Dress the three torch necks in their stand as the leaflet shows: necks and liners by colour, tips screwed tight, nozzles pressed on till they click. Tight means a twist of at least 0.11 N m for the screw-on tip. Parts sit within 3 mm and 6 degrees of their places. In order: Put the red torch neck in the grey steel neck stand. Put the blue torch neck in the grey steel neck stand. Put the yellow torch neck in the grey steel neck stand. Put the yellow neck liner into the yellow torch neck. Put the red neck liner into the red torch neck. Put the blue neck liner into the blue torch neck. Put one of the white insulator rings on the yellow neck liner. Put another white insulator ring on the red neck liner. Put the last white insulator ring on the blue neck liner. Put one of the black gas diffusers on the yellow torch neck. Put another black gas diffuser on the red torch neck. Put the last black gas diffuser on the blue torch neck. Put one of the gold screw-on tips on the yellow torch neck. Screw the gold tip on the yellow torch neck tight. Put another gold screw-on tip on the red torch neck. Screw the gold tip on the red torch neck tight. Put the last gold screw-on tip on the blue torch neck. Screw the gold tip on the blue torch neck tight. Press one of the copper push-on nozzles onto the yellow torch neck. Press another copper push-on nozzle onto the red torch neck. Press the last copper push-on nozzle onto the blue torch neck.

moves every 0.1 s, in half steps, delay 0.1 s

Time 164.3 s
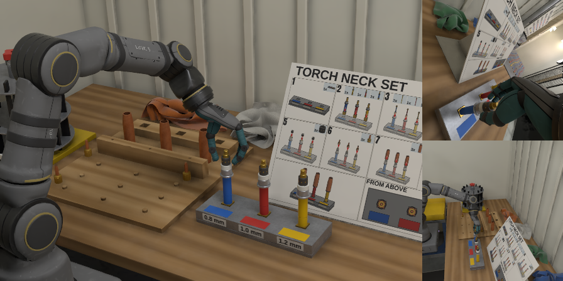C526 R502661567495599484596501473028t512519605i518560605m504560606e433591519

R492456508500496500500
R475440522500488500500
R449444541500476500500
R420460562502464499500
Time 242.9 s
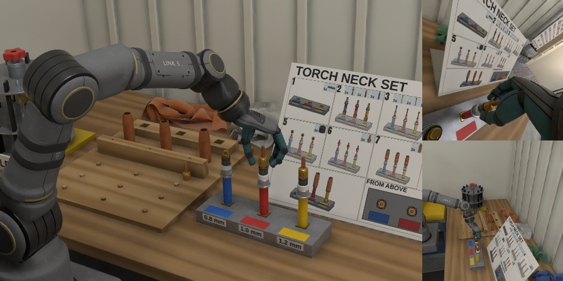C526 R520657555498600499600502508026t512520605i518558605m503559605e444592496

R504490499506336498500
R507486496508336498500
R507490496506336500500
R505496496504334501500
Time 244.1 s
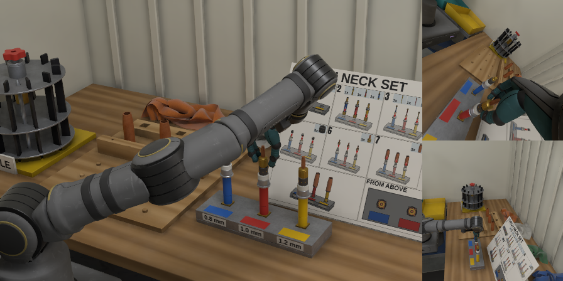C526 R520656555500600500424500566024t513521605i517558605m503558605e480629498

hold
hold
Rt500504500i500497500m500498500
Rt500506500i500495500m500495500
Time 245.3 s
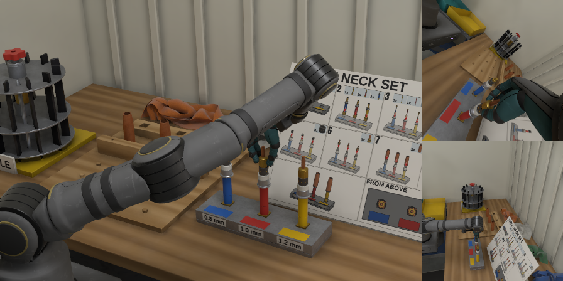C526 R520656555500600500431500572012t512526605i518553605m503548606e479628495

R498498501500628500500t501513497i500492499
R496498501502650499500t502512497i499492498m501497499
R496498501502660499500t503512497i499490497m501496498
R496500501502662499500
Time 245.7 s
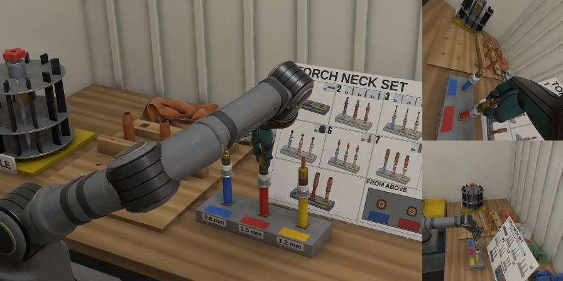C526 R520656555500600498494502600010t511529605i518552606m504549605e469618476

R497502503502664499500
R497502503504664499500
R499506502502664499500
R500506500501662498500
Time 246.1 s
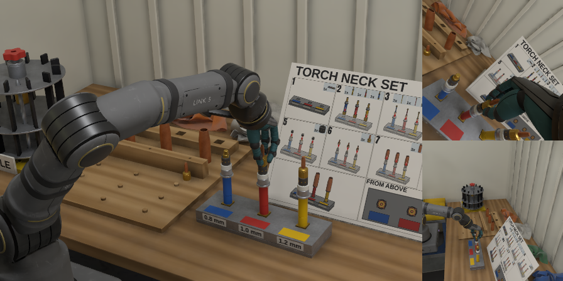C526 R520656555499600498563502577009t511528605i519552606m504549605e453601478

R502502499501660498500
R504496499501660496500t504513496m500497499
R504494501500662494500
R506494500498666492500e593542551
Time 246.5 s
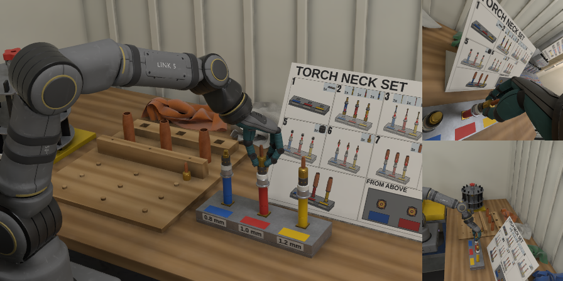C526 R519657555496600501600504495009t511528605i519551606m503549605e440590501

R507496502496668493500
R506496500496668495500
R504498499495664497500
R500498500495646497500t505512496e590594585
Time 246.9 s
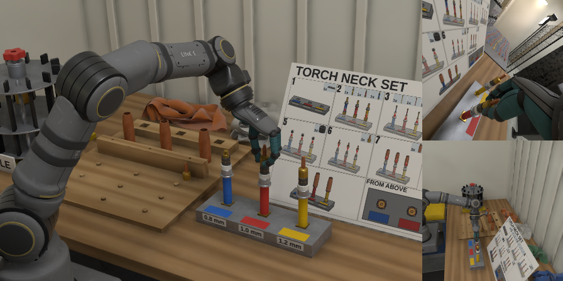C526 R521656555499600503561503421009t512528605i519552606m503549605e457600511

R498500501494622500500
R496500501496584499500
R496500499496548501500
Rt502511497i498491497m500499500
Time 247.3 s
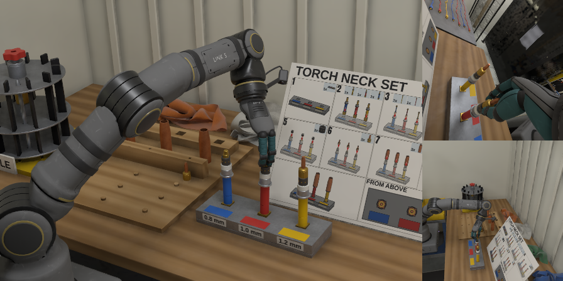C526 R521657555500600501511501401009t514528605i519552606m503548605e465611520

Rt502509497i498492497
hold
hold
hold
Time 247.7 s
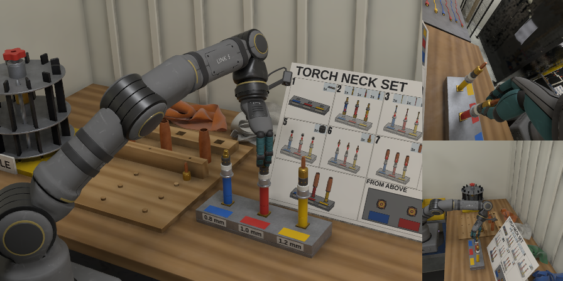C526 R520657555500600500509500400010t513528605i518552606m503549605e466612521

hold
R502498499
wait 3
R500498500500498500500t501507498i500494498
R500498500500488500500t500503500i500498500m500499500
R500498500500448500500t500499500i500501500m500501500
R500496500502402499500t500499500
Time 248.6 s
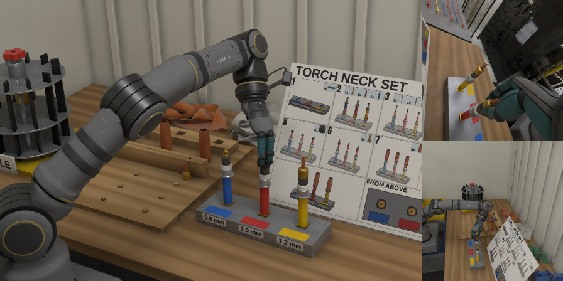C526 R521657555500600500515500401012t513527605i518553606m503549605e465610520

R500496500502364499500t500498500i500502500m500503500
R498498501500344500500t500498500i500502500m500503500
R496498501499336498500t500495500i500505500m500506500
R494500502499334498500t500495499i500503499m500506500
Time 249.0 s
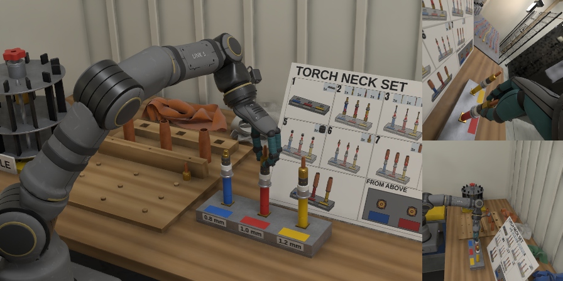C526 R521656555499600501578501437018t513524605i518556606m503553605e455598505

R494502500499334498500t500497499e422458397
R494504502500336500500
R498500501500336500500
R500494500502336499500e564586343
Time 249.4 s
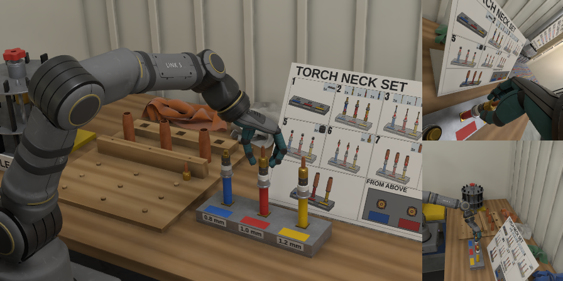C526 R520658556498600499598502519024t513521604i518558605m503557605e447594489

R503490497505336496500
R505490495506336498500
R505494495506336498500
R505500496504334501500
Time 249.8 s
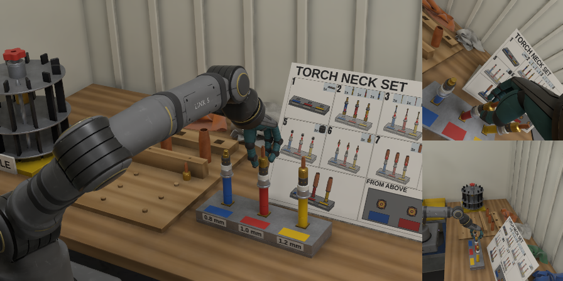C526 R520656555500600498550502586024t513521604i518558605m503557605e462614470

R503504497503332503500e600616555
R502506499501332504500e585574603
R500506500501332504500e569534645
R501504502501340504500e549512669
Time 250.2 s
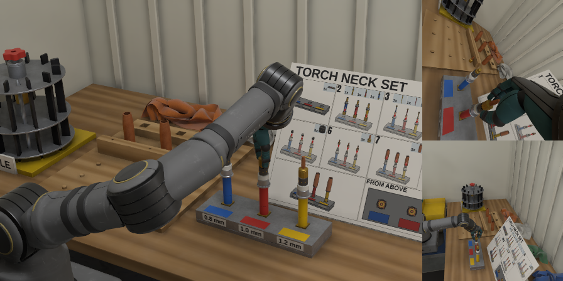C526 R520656554501600498467502594024t513521604i518558605m503557605e476628480

R499500502503380503500
hold
hold
R498498499499490502500
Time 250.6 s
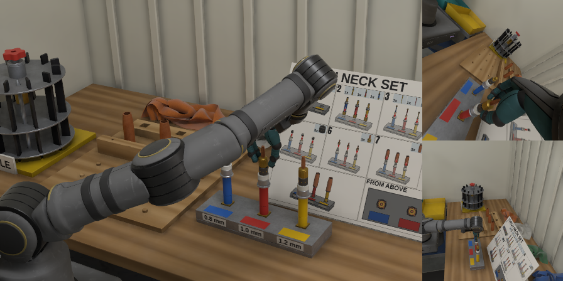C526 R520656555501600501425500566024t513521604i518558605m503557605e480629497

hold
hold
hold
Rt499502500i500498500m500497500
Rt499504500i500496500m500495500
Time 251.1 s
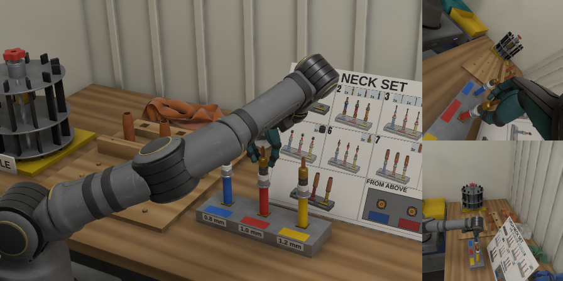C526 R520656555500600500424500565024t513521604i518558605m503557605e480629498

Rm500495500
Rt500504500i500496500m500495500
Rt500503500i500496500m500495500
Rt500503500i500496500m500495500
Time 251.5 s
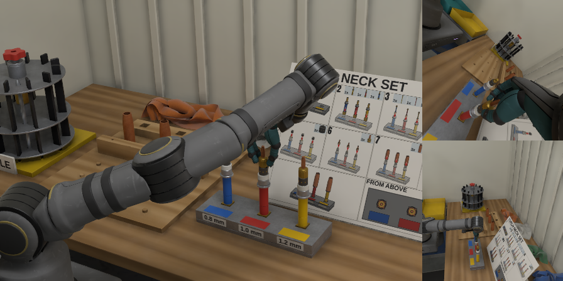C526 R520656555500600500424500565015t513525604i518553605m503551605e480629498

R500500500500504500500t500499500i500495500m500499500
R500500500500526500500t500503499i500499499m500499499
R500500500500556500500t501508498i500497499m500498499
R501500502500596500500t501511497m500497498
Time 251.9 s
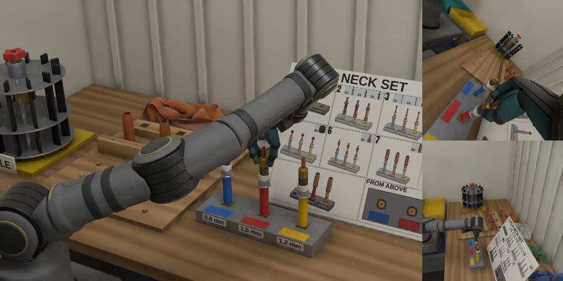C526 R520656555500600500425500566013t512524604i518551605m503549606e480629497

R499498502500628500500i499495498
R497498503500650500500m501496498e410414380
R496498501502660499500t502509498i499494498
R497500503502664499500m501495498
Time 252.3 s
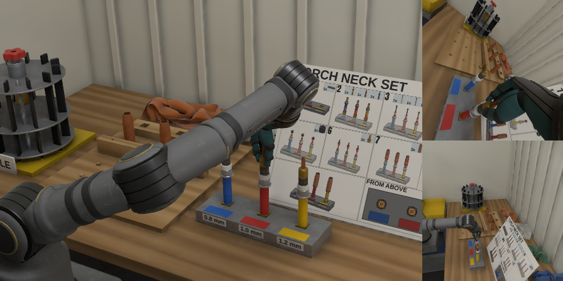C526 R520656555500600498483502598011t512527604i517551605m503550605e469617476

R497502503504664499500t502510497
R499504502504664499500
R501506502502664499500
R502506501502662499500
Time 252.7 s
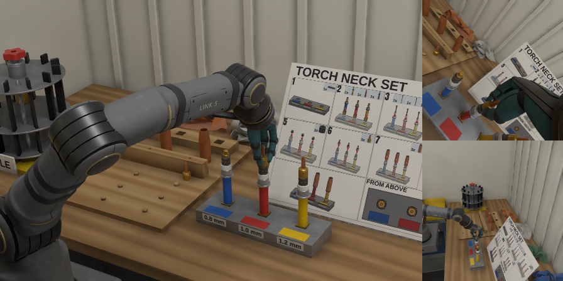C526 R520656555499600498563502578011t512527604i517551605m504549605e447595484

R504500501501662498500
R504496501501662496500
R504494501500664494500
R506494500498666492500e593542551
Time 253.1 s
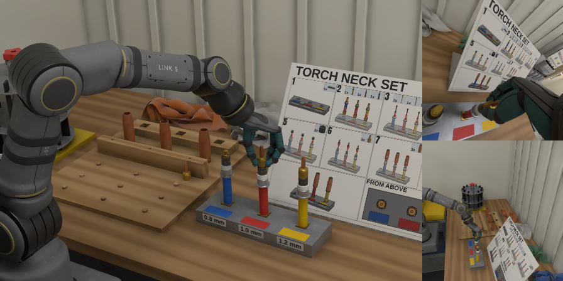C526 R519657556496600500599504516010t513527604i517551605m504549605e438589500

R508494500498666492500e621566555
R506496500496666495500e630588565
R504498499495664497500
R499500498496648499500
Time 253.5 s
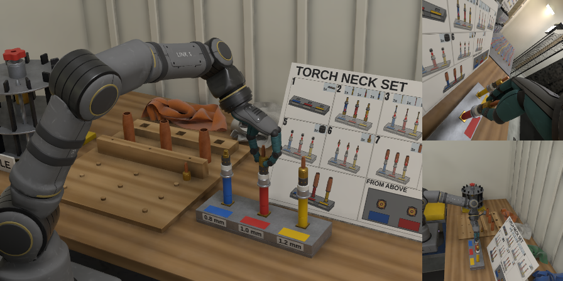C526 R521656556499600502569502428011t513527604i517551605m504549605e458601510

R499500498494624500500
R498500499496584499500
R498500499496548499500
Rt501508498i500496499m500497499
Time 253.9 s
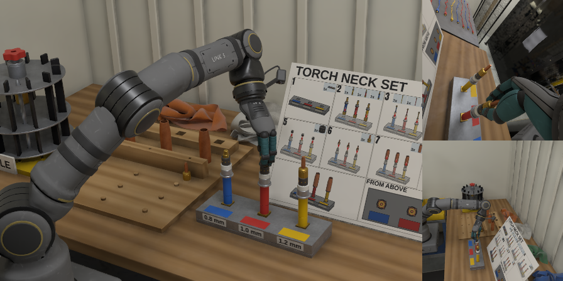C526 R521656555500600501517501402011t513527604i517551605m504549605e465610519

Rt501507498i500497499
hold
hold
R500498500500496500500t501505499m500497499
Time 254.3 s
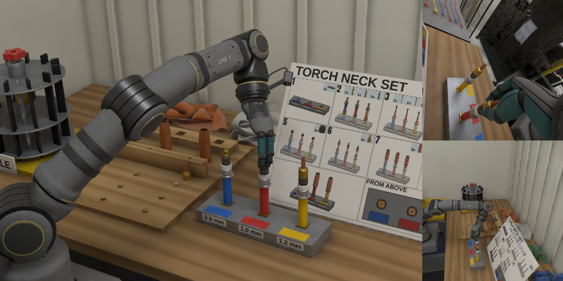C526 R521657555500600500508500400011t513527604i518551605m504550605e466612521

R501498502500486500500t500502500i500499500m500499500
R501498502500446500500t500499500i500501500m500501500
R501498502500402500500t500499500
R498498501500364500500t500498500i500502500m500502500
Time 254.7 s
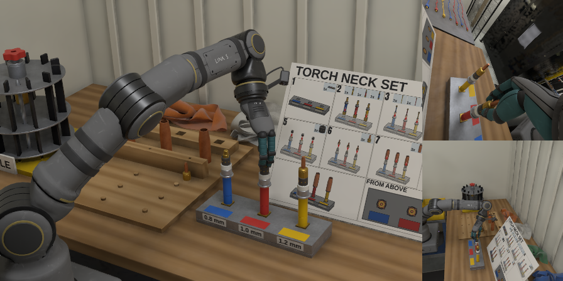C526 R521657555500600500521500402013t513525604i518552605m503550606e466611519

R496498499500346500500t500498500i500503500m500503500
R494498500500338500500t500496500i500504500m500504500e401418399
R494500500500336500500i500503500
R494502502500334500500t500498500m500504500
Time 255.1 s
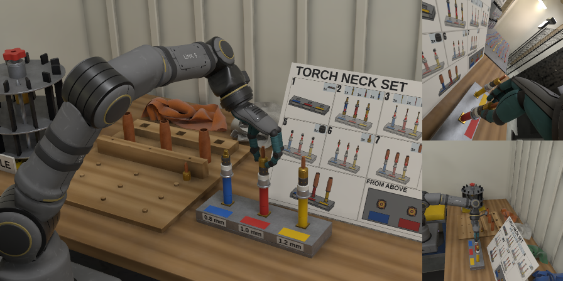C526 R521656555500600501589501455021t513522605i518556605m503554606e451595501

R496504501500334500500i500501500
R498500501500334500500e509530367
R499496498501336498500i500501500
R503490497505336496500
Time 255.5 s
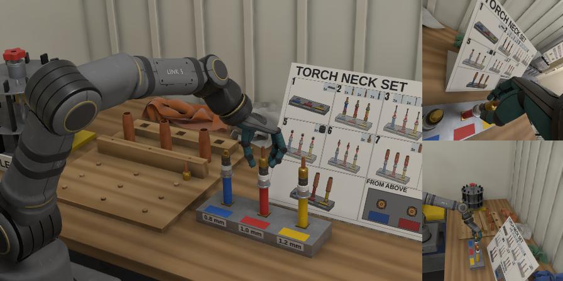C526 R519658556498600498592503540023t513521605i518557605m503557606e448596484

R505488496506336498500
R505492496506336500500
R505498496504334501500
R503504497503334503500
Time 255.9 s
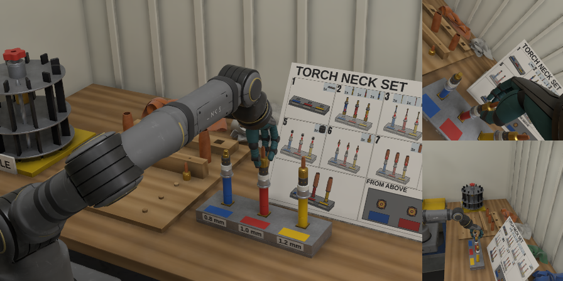C526 R520656555501600498530501595024t513521605i518557605m503557606e466619470

R501506498501332504500e592588601
R500508500501332504500e573544642
R500506500501340504500e549510667
R498502501501382504500
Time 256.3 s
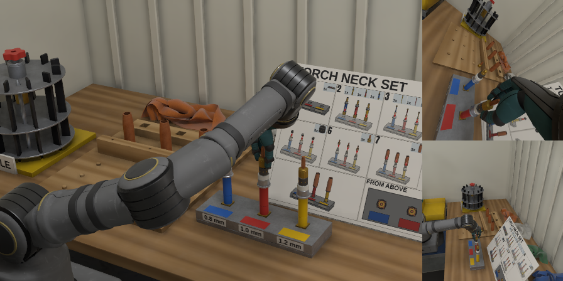C526 R521657554501600499447501585024t513521605i518557605m503557606e478629486

R496498501501430504500
R496496501
hold
hold
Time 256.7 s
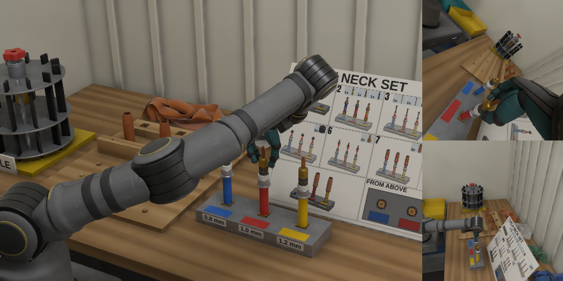C526 R520656555500600500424500565024t513521605i518557605m503557606e480629497

hold
Rt500503500i500498500m500496500
Rt500505500i500496500m500494500
Rt500505500i500496500
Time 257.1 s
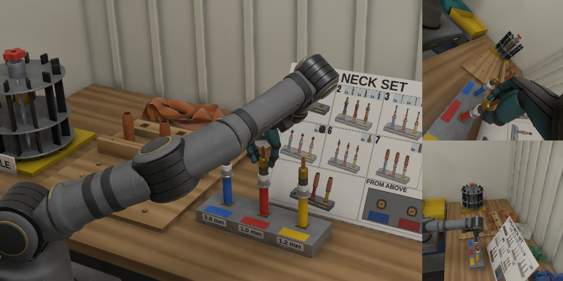C526 R520656555500600500424500565019t513523605i518556605m503554606e480629498

Rt500505500i500495500m500494499
Rt500504500i500495500m500494500
Rt500499500i500495500m500496500
Rt500503499i500499499m500499499
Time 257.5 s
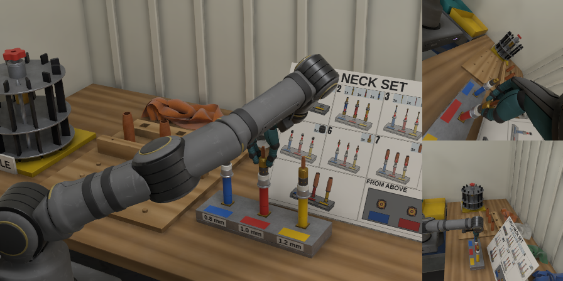C526 R520656555500600500424500565013t513526605i518552606m503550606e480629498

Rt501509497i500498498m500499498
Rt501514496i500496498m500498498
hold
R500498500500504500500t500508498i499495499
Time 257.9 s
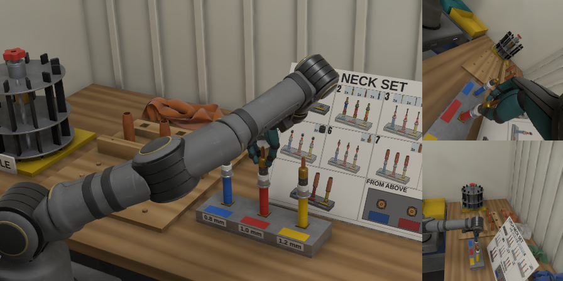C526 R520657555500600500424500565011t513528604i518552605m503550605e480629498

R500498500500526500500t500506499
R500498500500556500500e480474429
R500498500499596498500t500506498i500496499
R498500501500628500500t501508498
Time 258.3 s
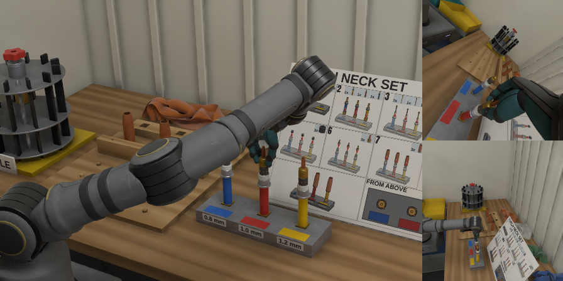C526 R520656555500600499440501580011t512527605i518551605m503550605e478626490

R497500503502650499500t501509497i500496499
R497500503502660499500t502510497i499495498
R497500503502664499500i499494498m501496498
R499502502502664499500
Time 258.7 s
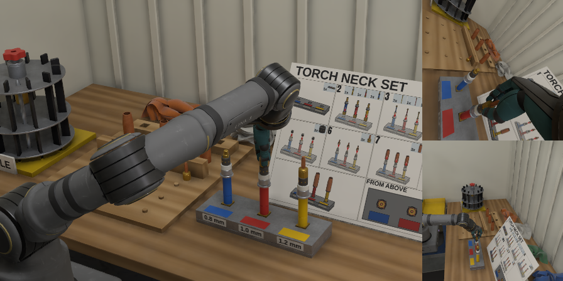C526 R520656555500600498515502599011t512528604i518551605m503550605e463611475

R499504502504664499500
R501506502502664499500
R502504501501660498500
R502498501501656498500
